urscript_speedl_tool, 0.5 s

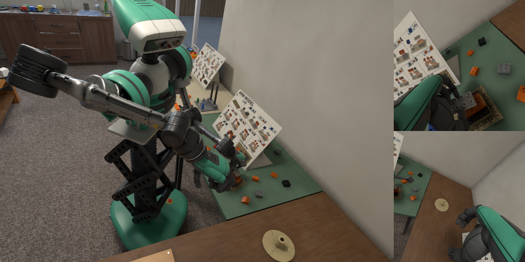R 93 493 406, 0 100 0, 100 0 -3, 50, tips 15 14 124, 24 79 125, 7 79 125, -10 41 66, -21 39 59. L 279 807 769, 0 100 0, -80 0 -60, 15, tips 17 -25 107, 18 -67 108, 6 -45 64, -10 -42 57, -22 -42 52. Base. Camera 884, 7 60 79, 99 -11 0

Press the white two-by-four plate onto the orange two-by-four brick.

speedl(in_tool([0.000, 0.000, 0.000, 0.00, 0.00, 0.00]), a=5) # right
rq_move(122) # right
set_thumb([0.000, 0.000, 0.000]) # right
set_index([0.000, 0.000, 0.000]) # right
set_middle([0.000, 0.000, 0.000]) # right
set_ring([0.000, 0.000, 0.000]) # right
set_little([0.000, 0.000, 0.000]) # right
speedl(in_tool([0.014, 0.000, 0.035, 0.00, 0.00, -0.02]), a=5) # left
rq_move(253) # left
set_thumb([0.000, 0.000, 0.000]) # left
set_index([0.000, 0.000, 0.000]) # left
set_middle([0.000, 0.000, 0.000]) # left
set_ring([0.000, 0.000, 0.000]) # left
set_little([0.000, 0.000, 0.000]) # left
set_base([0.000, 0.000, 0.000])
